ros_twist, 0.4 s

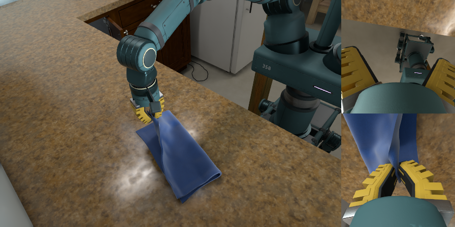R 722 -177 75, 0 0 -100, 98 -22 -1, 2. L 475 278 228, 0 0 -100, 0 -100 0, 87. Camera 974 227 550, -44 -55 -71, -72 69 -9

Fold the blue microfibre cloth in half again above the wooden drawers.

right_twist: {linear: {x: 0.054, y: -0.048, z: -0.105}, angular: {x: -0.01, y: -0.02, z: 0.00}}
right_gripper: {position: 0.026}
left_twist: {linear: {x: 0.000, y: 0.000, z: 0.000}, angular: {x: 0.00, y: 0.00, z: 0.00}}
left_gripper: {position: 0.087}
